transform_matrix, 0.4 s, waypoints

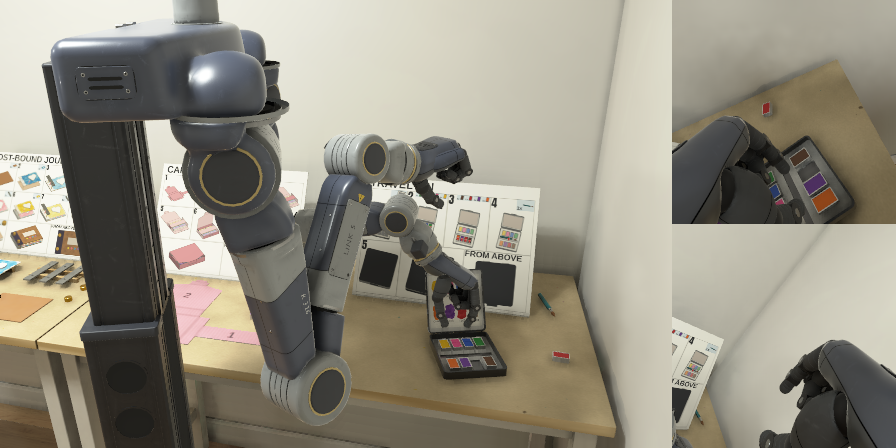R 406 29 397, 51 34 -79, 66 44 61, 25, tips 15 19 125, 15 75 125, 6 43 74, -10 40 66, -22 39 59. L 459 89 103, -3 -15 -99, -99 14 1, 15, tips 15 -26 124, 15 -69 125, 6 -44 74, -10 -40 66, -21 -39 59. Base. Camera 126 -835 695, 10 92 -37, 99 -11 -2
right matrix: -0.557 0.656 0.508 0.406 0.830 0.444 0.337 0.029 -0.004 0.610 -0.792 0.397; gripper: 0.025; thumb: 0.015 0.019 0.125; index: 0.015 0.075 0.125; middle: 0.006 0.043 0.074; ring: -0.010 0.040 0.066; little: -0.022 0.039 0.059
left matrix: -0.139 -0.990 -0.027 0.459 -0.979 0.142 -0.148 0.089 0.151 0.006 -0.989 0.103; gripper: 0.015; thumb: 0.015 -0.026 0.124; index: 0.015 -0.069 0.125; middle: 0.006 -0.044 0.074; ring: -0.010 -0.040 0.066; little: -0.021 -0.039 0.059
base: 0.000 0.000 0.000

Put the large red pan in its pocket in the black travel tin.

right matrix: -0.559 0.656 0.508 0.407 0.829 0.445 0.338 0.028 -0.004 0.610 -0.792 0.397; thumb: 0.015 0.018 0.125; index: 0.015 0.074 0.125; middle: 0.006 0.044 0.074; ring: -0.010 0.041 0.066; little: -0.021 0.038 0.059
left matrix: -0.139 -0.990 -0.028 0.460 -0.979 0.142 -0.148 0.089 0.150 0.007 -0.989 0.103; index: 0.015 -0.068 0.125
base: 0.078 -0.062 -0.019
